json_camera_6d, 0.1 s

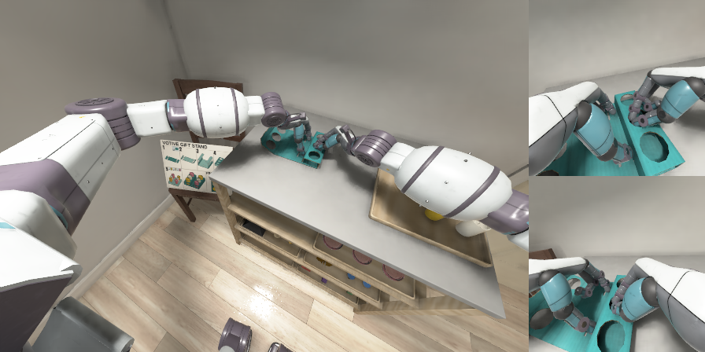R 221 -126 735, -60 23 77, 43 -72 55, 0, tips 21 50 152, 25 65 153, 9 54 91. L 174 -137 753, 38 70 60, -44 71 -56, 52, tips 26 -9 154, 22 -108 155, 9 -54 93. Base. Head 22 52. Camera 1375, 0 -62 -79
{"right": {"position": [0.221, -0.126, 0.735], "rotation": [-0.675, -0.657, -0.335, 0.428, -0.719, 0.548], "gripper": 0.000, "thumb": [0.021, 0.050, 0.152], "index": [0.025, 0.065, 0.153], "middle": [0.009, 0.054, 0.091]}, "left": {"position": [0.174, -0.137, 0.753], "rotation": [0.816, 0.051, -0.576, -0.436, 0.708, -0.555], "gripper": 0.052, "thumb": [0.026, -0.009, 0.154], "index": [0.022, -0.108, 0.155], "middle": [0.009, -0.054, 0.093]}, "base": [0.000, 0.000, 0.000], "head": [0.385, 0.909]}

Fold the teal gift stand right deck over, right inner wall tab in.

{"right": {"position": [0.217, -0.117, 0.747], "rotation": [-0.674, -0.662, -0.326, 0.429, -0.711, 0.557], "gripper": 0.000, "thumb": [0.022, 0.047, 0.153], "index": [0.024, 0.070, 0.155], "middle": [0.009, 0.054, 0.091]}, "left": {"position": [0.174, -0.142, 0.753], "rotation": [0.818, 0.046, -0.573, -0.431, 0.708, -0.559], "gripper": 0.050, "thumb": [0.023, -0.011, 0.154], "index": [0.022, -0.106, 0.155], "middle": [0.009, -0.054, 0.092]}, "base": [0.000, 0.000, 0.000], "head": [0.383, 0.907]}
